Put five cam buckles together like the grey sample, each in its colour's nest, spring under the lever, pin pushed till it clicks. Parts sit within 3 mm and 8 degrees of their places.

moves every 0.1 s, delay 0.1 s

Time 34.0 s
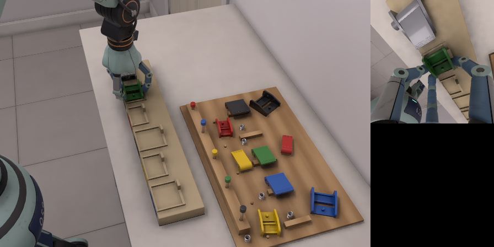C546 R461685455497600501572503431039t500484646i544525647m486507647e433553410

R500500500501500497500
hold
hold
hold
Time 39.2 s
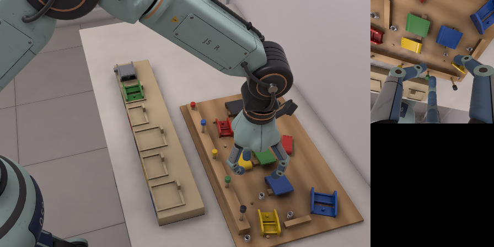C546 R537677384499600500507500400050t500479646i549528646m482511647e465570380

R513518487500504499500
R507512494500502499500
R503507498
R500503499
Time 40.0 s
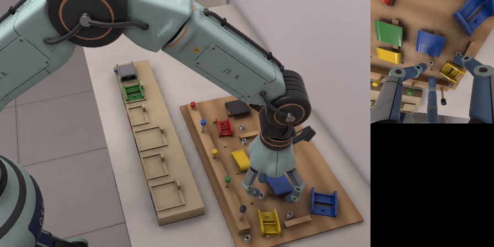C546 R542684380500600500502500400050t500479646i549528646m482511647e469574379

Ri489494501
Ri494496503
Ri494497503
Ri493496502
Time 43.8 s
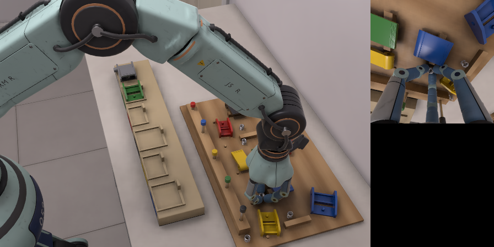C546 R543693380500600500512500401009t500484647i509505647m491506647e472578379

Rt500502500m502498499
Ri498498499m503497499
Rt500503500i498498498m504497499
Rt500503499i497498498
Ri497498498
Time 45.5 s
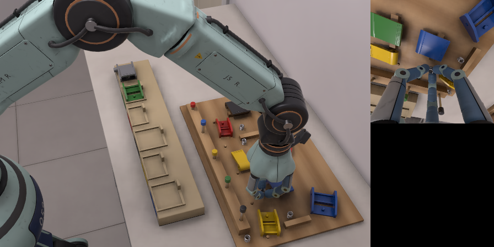C546 R542688380500600500512500401007t500485647i509505646m492505647e470576379

hold
hold
hold
R500498500
R499494501
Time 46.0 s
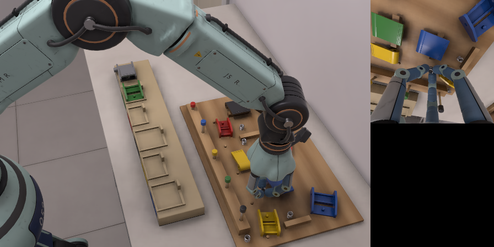C546 R542687380500600500512500401007t500485647i509505646m492505647e470576379

R496488503500499500500
R492483507
R486478513
R481475518500499501500
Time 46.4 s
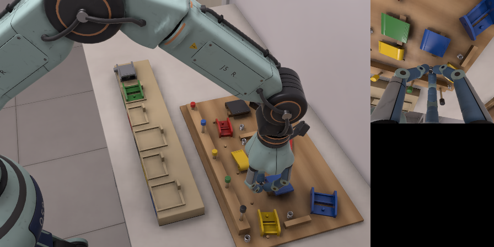C546 R539680383501600500512500401007t500485647i509505646m492505647e466570380

R477477522500498501500
R474482526501498500500
R471490529501498500500
R468496531500498501500
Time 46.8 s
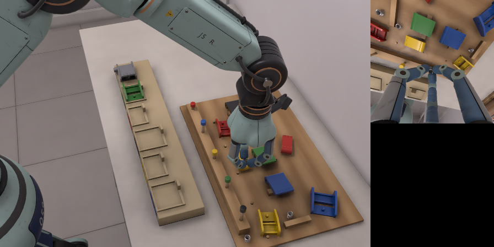C546 R529672392501600500515500401007t500484647i509505646m492505647e456561384

R468500531500498501500
R467500531500497501500
R467500531
R467500531501498501500
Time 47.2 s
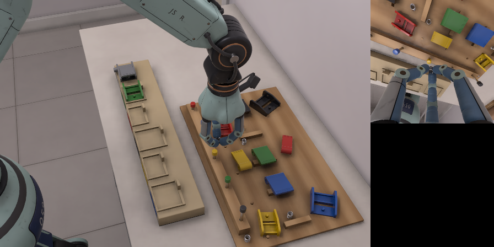C546 R515672406500600500519500402007t500484647i509505646m492505647e447555389

R468500531501498501500
R468499532500498500500
R469499532500497500500
R468499532
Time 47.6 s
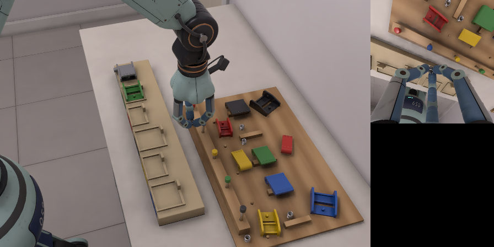C546 R501672419501600500522500402007t500484647i509505646m492505647e440551393

R468500532501498501500
R467501532501498501500
R468501532500498501500
R468501533500497501500
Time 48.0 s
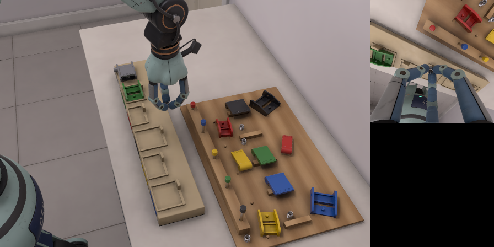C546 R486672433500600500525500403007t500484647i509505646m492505647e434550397

R469505531
R469509530501498500500
R474513527501498500500
R478517524
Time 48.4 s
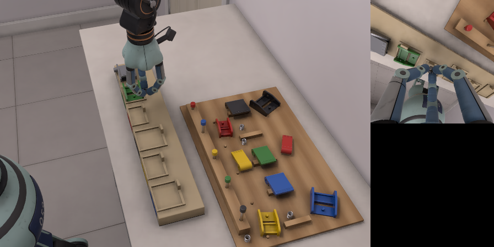C546 R473675447500600500528500404007t500484647i509505646m492505647e432550403

R485517515501499501500
R492515508
R497510502
R499506501
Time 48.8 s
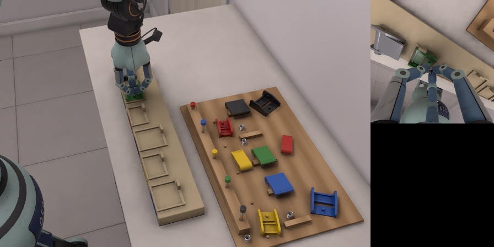C546 R467682452500600500530500404007t500484647i509505646m492505647e433553407

hold
R500501500
hold
hold
hold
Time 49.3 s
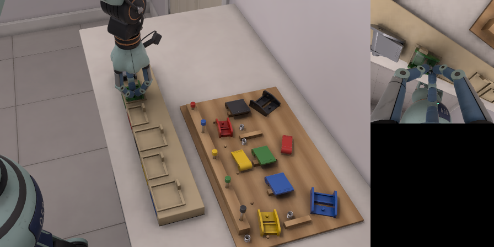C546 R467683452499600501530501404007t500484647i509505646m492505647e434553408

R500501500
R500503501
R501504501499500500500
R501504501
R500504501
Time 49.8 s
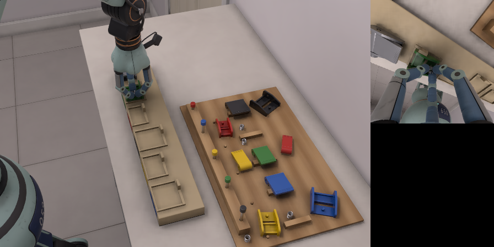C546 R467684453499600500530500404007t500484647i509505646m492505647e435554409

R500503501
R500503500
hold
R500502500
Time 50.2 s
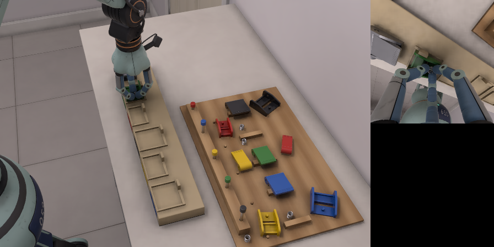C546 R467685453499600500530500404007t500484647i509505646m492505647e435555410

R500501500
hold
hold
Rt500490499i506503500m497502500
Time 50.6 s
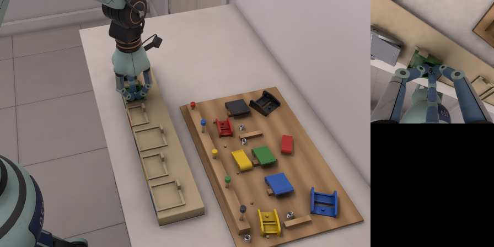C546 R467686453499600500530500404007t500484647i509505646m492505647e435555410

Rt500492498m496503500
Rt500492497i506504499m495503500
Rt500494499i503502500m498501500
Rt500499501i503502502m501499500
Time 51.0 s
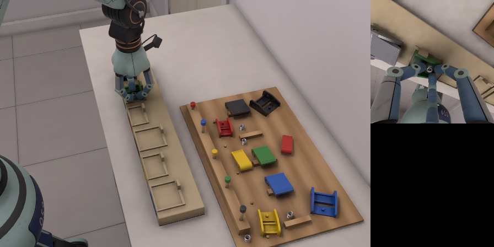C546 R467686453499600500530500404019t500475645i512507645m489507647e435555410

Rt500502502i501500502m502498501
Ri499498502m502497501
Rt500502501i498496501m501499500
Rt500503501i499496501
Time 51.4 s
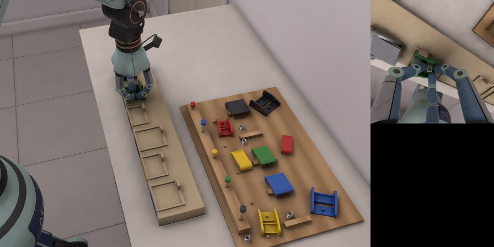C546 R467685453499600500530500404015t500477647i511505647m491505648e435555410

Rt500503501i500498500
Rt500504501i501501500m499501500
Rt500502500i501502499
Ri501502500
R500500500t500498499
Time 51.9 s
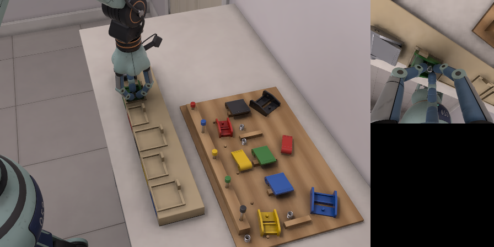C546 R467685453499600500530500404014t500480647i511505646m490506647e435555410

R500498500t500495499i501501500
R500496500t500496499i501501500
R500493499t500499500i501502500
R502489498t500502500i500501500
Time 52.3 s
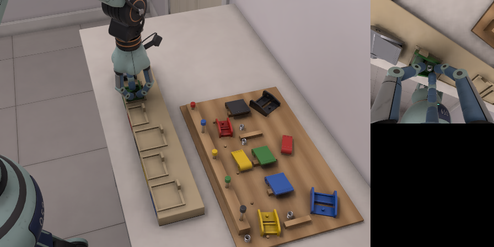C546 R467683453500600500530500404017t500476646i512507646m490506647e434554409

R506486496m499501499
R514483491499500499500t500502500
R521481487
R528482482498500500500
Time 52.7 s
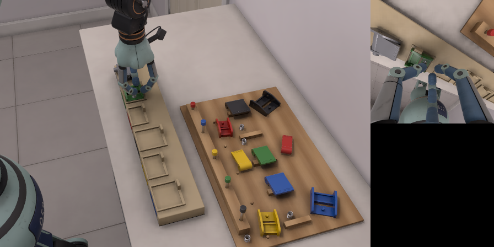C546 R473676449500600499530499404016t500478647i512507646m489507646e433551404

R532486480498500500500
R534492477498500499500
R535497475498500499500
R537499475498500499500
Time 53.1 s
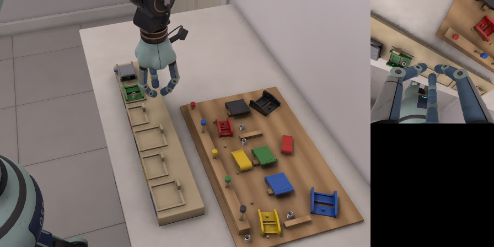C546 R488672439501600497530497405016t500479647i512507646m489507646e437552400

R538500475497500499500
R539500475
R538499476498500499500
R538500477498500498500
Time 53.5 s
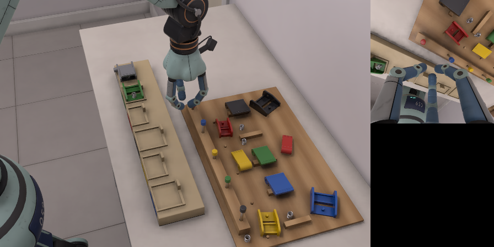C546 R504672429501600494529494405016t500479647i512507646m489507646e444556398

R537500477497500498500
R537500477
R536500476498500499500
R537500476498500499500
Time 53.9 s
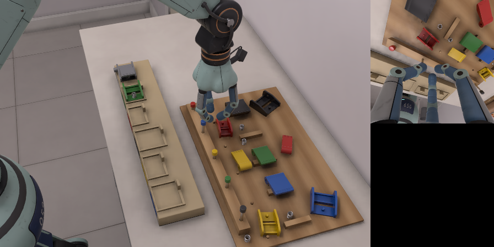C546 R521672418502600491529491405016t500479647i512507646m489507646e453561396

R539500477497500499500
R538503477
R537506476498500499500
R534511478498500498500
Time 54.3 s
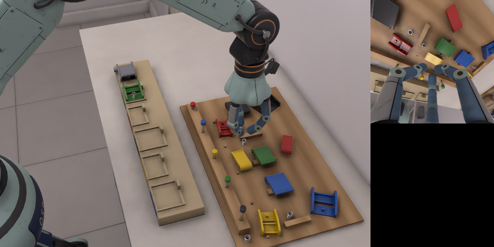C546 R539674407503599488529488405016t500479647i512507646m489507646e462569394

R529515481498500498500
R520515487
R513514492499500499500
R507511495
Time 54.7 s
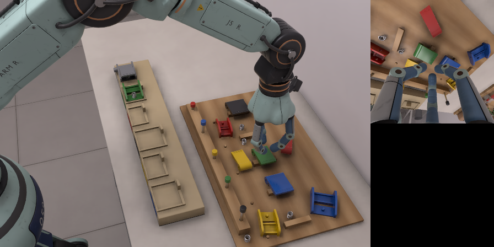C546 R547679402504599486529486405016t500479647i512507646m489507646e469577392

R503508498
hold
hold
hold
R500500500t500487500i505502500m495503500
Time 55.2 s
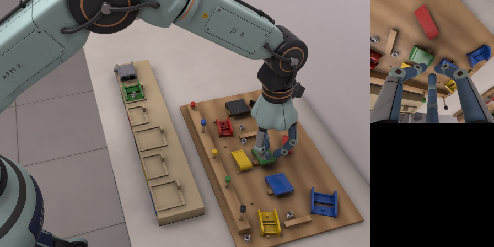C546 R548681401504599486529485405016t500479647i512507646m489507646e470578392

Rt500479503
Rt500479503
Rt500478501
Rt500478499
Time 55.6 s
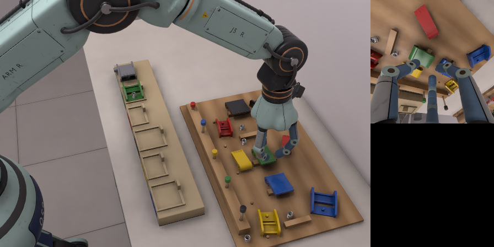C546 R548681401504599486529485405037t500457649i516509646m484509646e470578392

Rt500478498
Rt500483498
hold
hold
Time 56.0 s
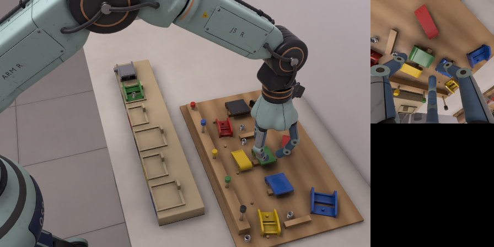C546 R548681401504599486529485405055t500431647i517509646m484510646e470578392

hold
R501501500
R501503499
R501506499
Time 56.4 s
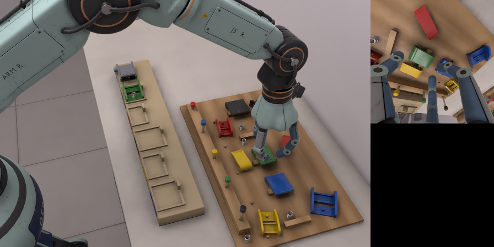C546 R548682401504599486529485405057t500429647i517509646m484510646e471579392

R502509499501501500500
R502510499
R501510499
R500510500
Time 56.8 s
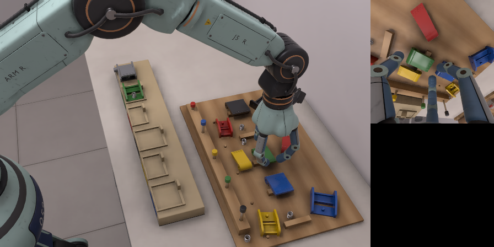C546 R549686401504599487528486405057t500429647i517509646m484510646e472581392

R500510500
R500510500500500501500
R500508500
R500505500
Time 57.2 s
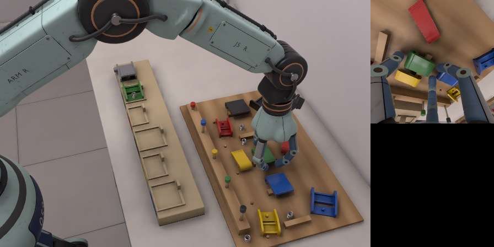C546 R549690401503599487528486405057t500429647i517509646m484510646e474583393

R500503500
hold
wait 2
Rt500509499i495498500m504497500
hold
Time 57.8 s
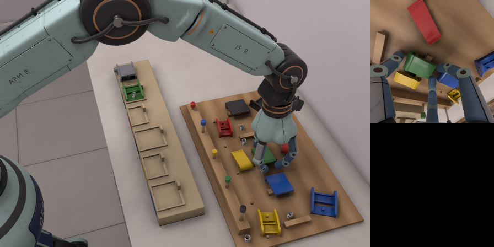C546 R549691401503599487528486405056t500430647i517509646m484510646e474584393

Rt500507500i496498500
Rt500503500m503498500
Rt500502501i498498500m504498500
Ri497497500m505497499
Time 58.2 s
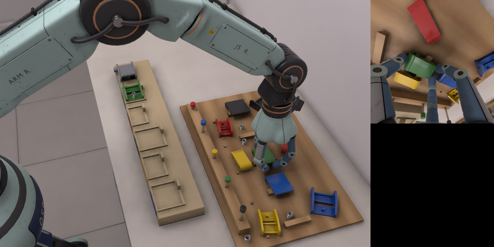C546 R549691401503599487528486405046t500437646i513508647m488508647e474584393

Rt500500501i496496499m505496498
Rt500500501
Ri498497498m501496497
Ri500498498m498497498
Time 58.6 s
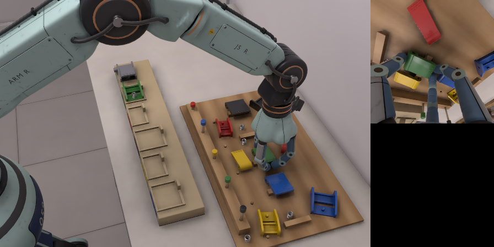C546 R549691401503599487528487405042t500434647i510505646m491505646e474584393

hold
hold
R500499500
R500498500
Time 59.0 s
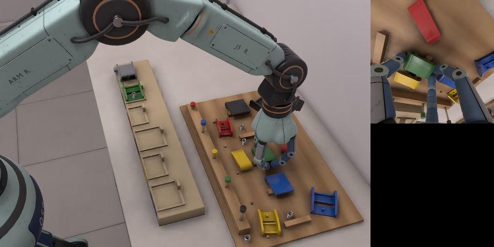C546 R549690401503599487528487405043t500434647i510504645m489505645e474584393

R500496500
R500494500
R500492500
R500492500
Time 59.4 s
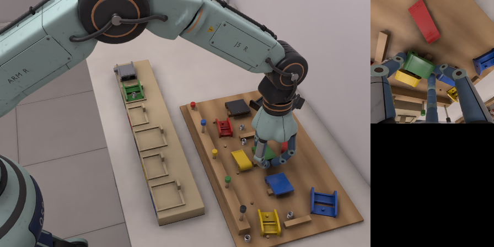C546 R549688401503599487528486405043t500434647i510504645m489505645e473583392

R500492500
R501493500
R501495500
R500497500
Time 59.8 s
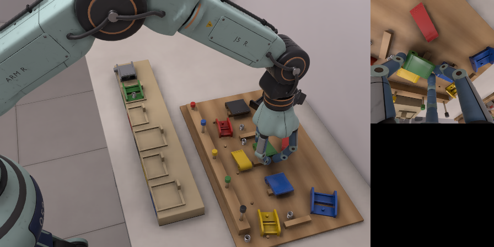C546 R549685401503599487528486405043t500434647i510504645m489505645e472581392

hold
hold
hold
R500497500
R499494501
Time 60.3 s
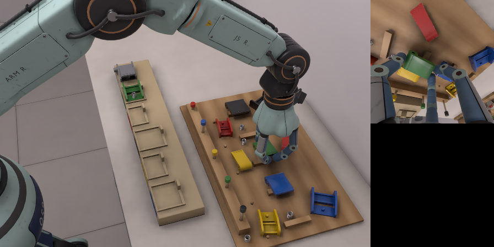C546 R549685401503599487528486405043t500434647i510504645m489505645e472581392

R495488503
R489482506
R482476510501500500500
R476473515
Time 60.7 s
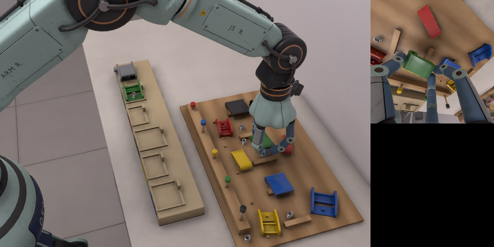C546 R544677403504599487528487405043t500434647i510504645m489505645e467574393

R471477518501500501500
R466483521
R463491523501501501500
R461497524
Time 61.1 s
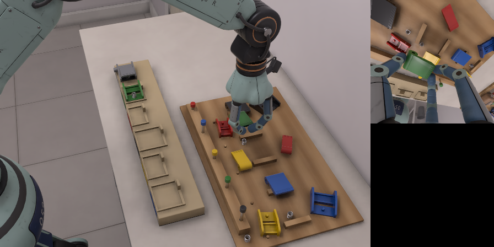C546 R530670412503599489528488405043t500434647i510504645m489505645e457564395

R461500524501500501500
R459500525501500502500
R458500525501500502500
R458500525502500501500
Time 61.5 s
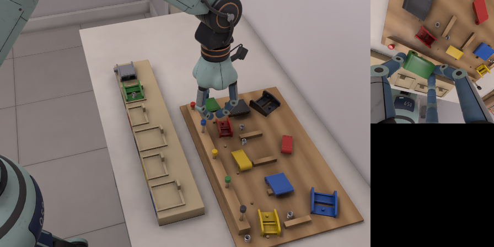C546 R512670423502599490528489405043t500434647i510504645m489504645e447557397

R459500524
R459500525501501502500
R459500526501501502500
R461500525502500501500
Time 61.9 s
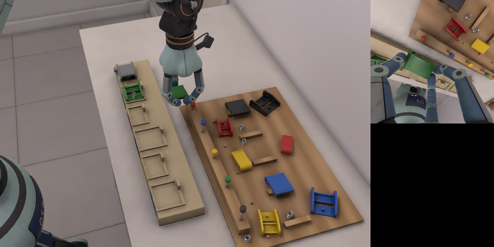C546 R494670434501600491527491404043t500434647i510504645m489504645e439553400

R460500524502500501500
R459503523
R463508521501500502500
R467514520
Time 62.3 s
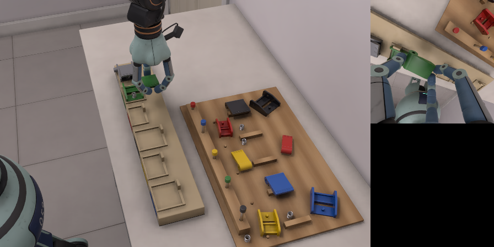C546 R477672444501600493528493404043t500434647i510504645m489504645e432550402

R476516514501500501500
R484515509
R491512505t500503499i502503502m499503502
R497507502
